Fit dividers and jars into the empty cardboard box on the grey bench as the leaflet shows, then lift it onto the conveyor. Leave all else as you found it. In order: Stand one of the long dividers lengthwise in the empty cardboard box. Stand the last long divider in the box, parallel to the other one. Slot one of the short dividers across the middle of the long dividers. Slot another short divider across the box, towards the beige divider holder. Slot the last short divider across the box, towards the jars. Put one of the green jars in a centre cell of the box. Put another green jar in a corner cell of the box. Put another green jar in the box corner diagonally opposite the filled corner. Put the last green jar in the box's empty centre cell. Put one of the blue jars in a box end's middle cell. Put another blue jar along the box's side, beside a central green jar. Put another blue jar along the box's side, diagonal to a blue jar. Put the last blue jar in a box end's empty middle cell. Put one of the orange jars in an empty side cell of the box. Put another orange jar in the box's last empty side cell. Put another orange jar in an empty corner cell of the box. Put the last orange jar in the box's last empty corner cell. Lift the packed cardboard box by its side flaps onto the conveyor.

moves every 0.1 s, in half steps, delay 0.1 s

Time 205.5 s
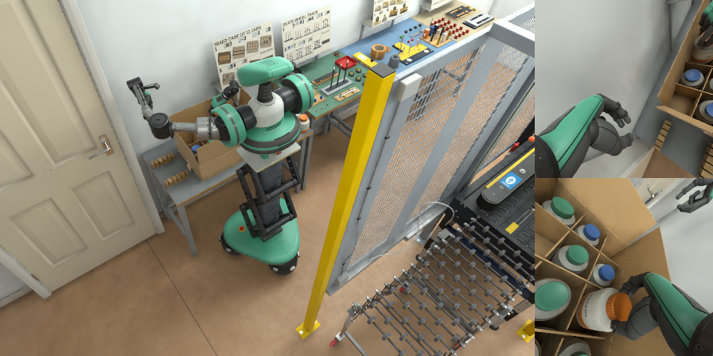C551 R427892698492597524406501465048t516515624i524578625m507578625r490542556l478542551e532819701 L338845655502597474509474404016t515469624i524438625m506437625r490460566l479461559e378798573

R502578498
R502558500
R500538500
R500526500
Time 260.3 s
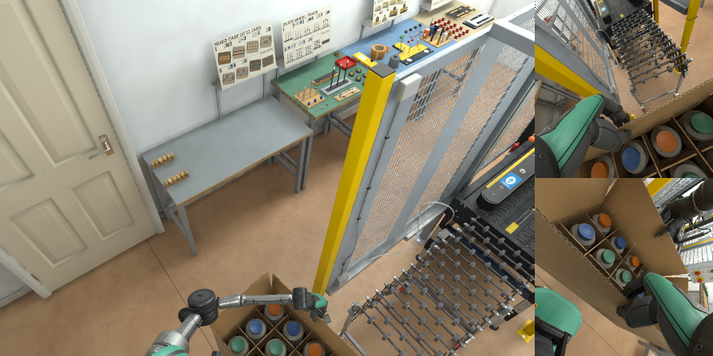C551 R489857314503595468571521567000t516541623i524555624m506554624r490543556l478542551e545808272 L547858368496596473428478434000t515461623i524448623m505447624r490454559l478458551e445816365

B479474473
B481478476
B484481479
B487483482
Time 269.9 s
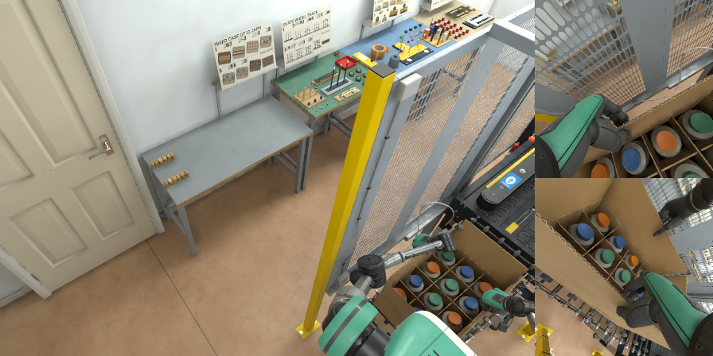C551 R713862381532595499444520580000t515541623i523554624m506554624r490543556l478542551e697791284 L669863446527596491554477419000t515461623i522448624m505447624r490454559l478458551e590809396

R494514496 L496512498
R494518496 L496516498
R496514496 L496514498
R496508496 L494508496
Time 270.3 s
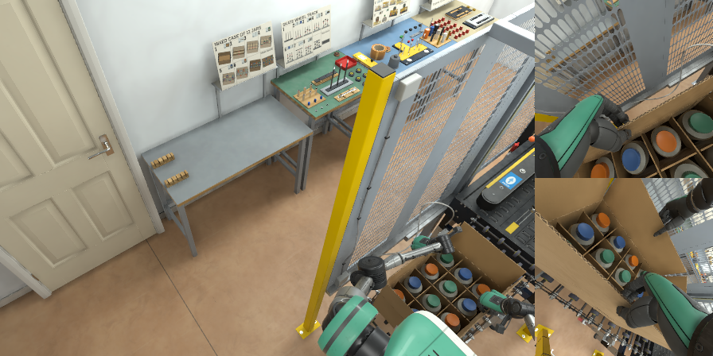C551 R713867381532595499444520580000t515541623i523555624m506554624r490543556l478542551e697794284 L669868446527596491554477419000t515461623i522448624m505447624r490454559l478458551e590811395

R496506496 L494504496
R494504496 L494502496
R494502496 L496500498
R496498496 L496496498t506462477m500514491
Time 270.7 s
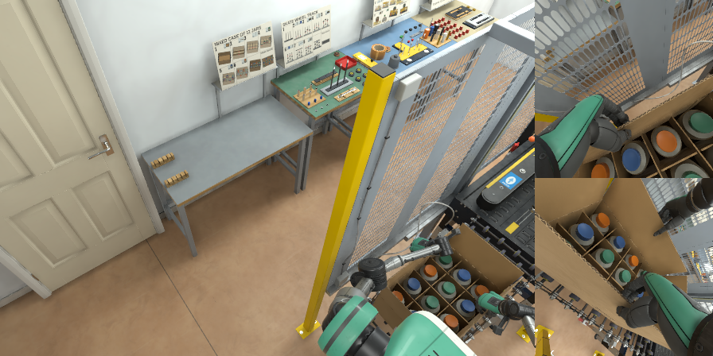C551 R713870381532595499444520580000t516541623i523555624m506554624r490543556l478542551e696795285 L669871446527596491554477419000t515461623i522448624m505447624r490454559l478458551e591812394

hold
hold
R496494496
R496498496
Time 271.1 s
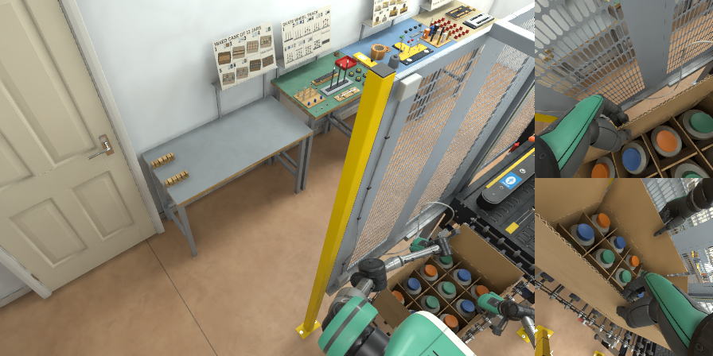C551 R713871381532595499444520580000t516541623i523554624m506554624r490543556l478542551e696796285 L669871446527596491554477419000t515461623i522448624m505447624r490454559l478458551e591812394

R496500496
hold
hold
Rt500533481i497487494
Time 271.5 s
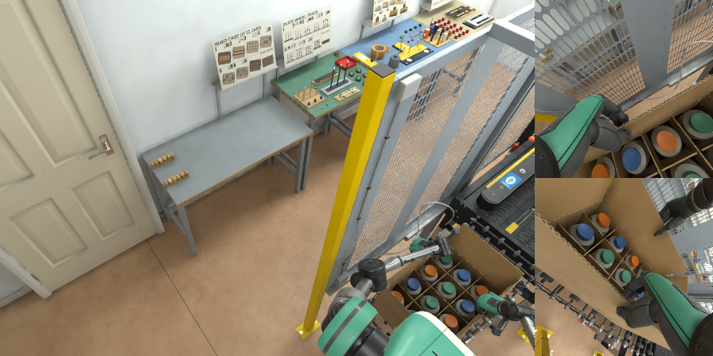C551 R713871381532595499444520581000t515541623i523554624m506554624r490543556l478542551e696796285 L669871446527596491554477419000t515461623i522448624m505447624r490454559l478458551e591812394

L498494498
L498498498
L498502498
hold
hold
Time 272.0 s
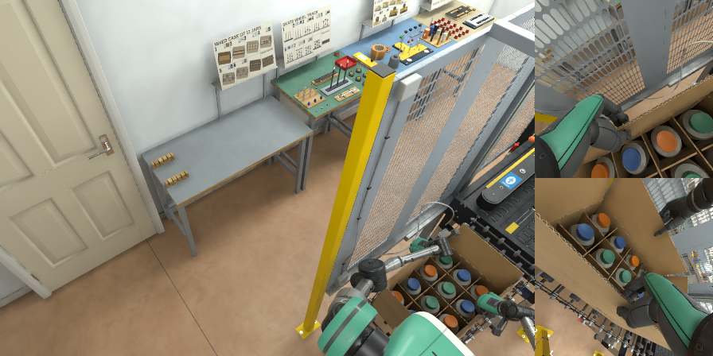C551 R712871381533595499444520580000t515541623i522554624m506554624r490543556l478542551e696796285 L669871445527596491553477419000t515461623i522448623m505447623r490454559l478458551e591812394

R500498500
hold
R502506500t500526487i499490496m499485491 L500508500t504470485i499508496m500511494
R500502498t500509497i500496499m500495498e502492502 L498504498500500500500t501489496i500503499m500504498
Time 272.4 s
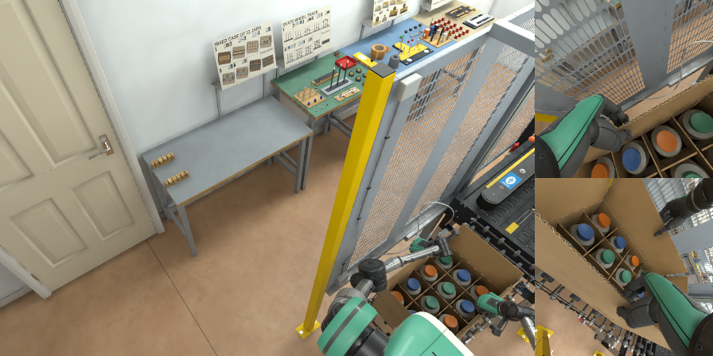C551 R713871381533595499444520581000t515541623i523554624m506553623r490543556l478542551e696796285 L669871446527596491553477419000t515461623i522448623m505448623r490454559l478458551e591812394

R496492496500500500500t500499500i500501500m500501500 L494494496t500501500i500499500m500499500r500500501
R498470496i499502500m501502500 L496472498t500501500i500499500
R500446500t500499500i499502500m500502500 L500446500t500501500i500498500m500498500
R498426500t500499500i500502500m500502500 L498426498t500501500i500498500m500498500
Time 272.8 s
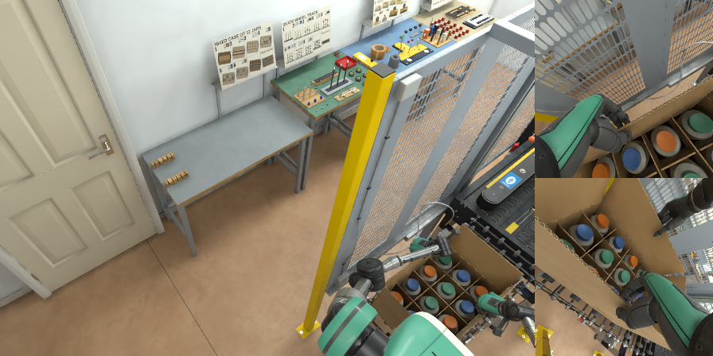C551 R713866381533595499444520580003t515538624i522557625m506556624r490543556l478542551e697792283 L668866445527596491553477419002t514464624i523446624m504446623r490454559l478458551e589811396

R488420494t500493500i500506500m500506500r500499501l500499501 L490420492t500506499i500494500m500494500r500501501l500501501
R469424479t500487500i501512501m500512501r500499502 L469424477t501512500i500487501m501487501r500503503e457494529
R443436465t500483500i501517501m500517501r500498506l501498505 L445436465t501516501i501481502m501482502r500504504l500502505e433508532
R421450448t500484500i501516500m500516501r500499504l501499504 L421452450t500515501i501482501m501483501r500502503l500501504e413520530
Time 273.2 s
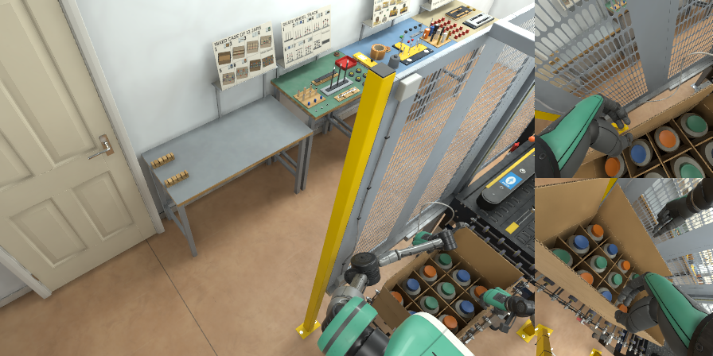C551 R706851377533594500444520580026t515527624i523568625m506567625r490541558l478541552e700785277 L662851441528596492554478419025t515474624i523434625m505433625r490457562l478459552e581810401

R408458440i500509500l501499506 L408460440i501489501m501489501l501501506
R404466436i500504500r500498503e505472442 L404468436t500505500r500501501e446516513
R410470440r500498503l500499504e503476450 L410470438r500501501l501501503e416508516
R429474452r500499503l500500502e501482462 L427476450e428494518
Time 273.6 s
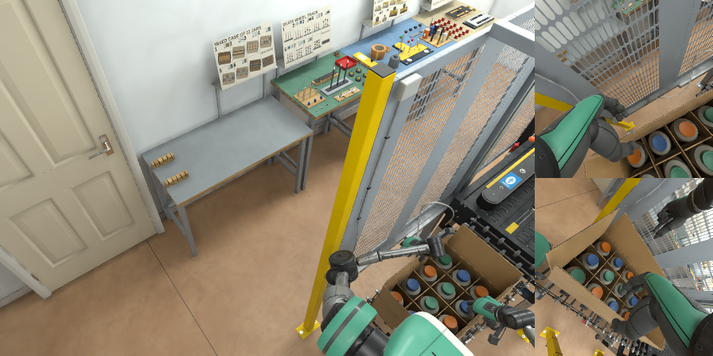C551 R686842363534594500444520581046t515517624i523578625m506577625r490539563l478539559e701779264 L642842427528596493554478418046t515484624i524422626m506422625r490459564l479461559e563814405

R449486465r500500502l500500501e501494476 L447488467r500501501l500500501e448486517
R472492483e500496488 L474492483e476486509
Rr500501501 Lr500501501
R500502500500500502500r500501501
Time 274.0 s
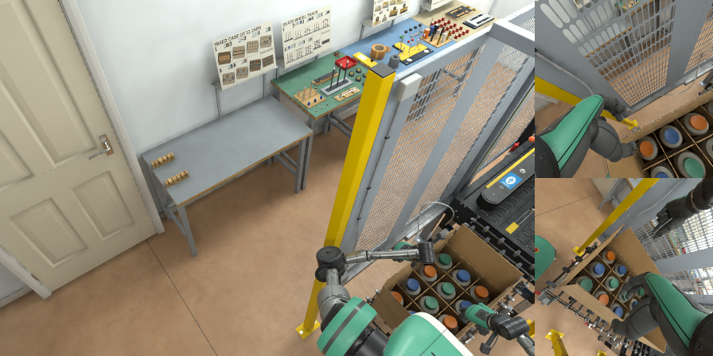C551 R681840359534594499444520581046t515516624i524578625m506577625r490539565l478539559e701778261 L637841424528596492554478419046t515484624i524422626m506422625r490460565l479461559e556812407

R502500500500500502500r500501501
hold
hold
hold
